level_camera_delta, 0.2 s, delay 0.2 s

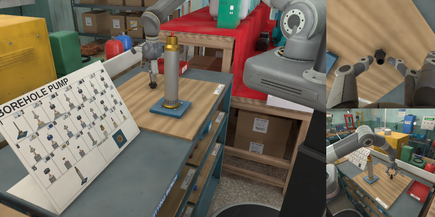R -53 471 1242, -1 100 5, -22 -5 97, 39, tips 0 -32 176, 30 123 159, 0 30 178, -30 125 157. Base. Camera 546, 0 47 88, 100 0 0

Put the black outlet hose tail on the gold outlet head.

R501508500500500500493t500505500i500502498m500495500r500500500 B500500500
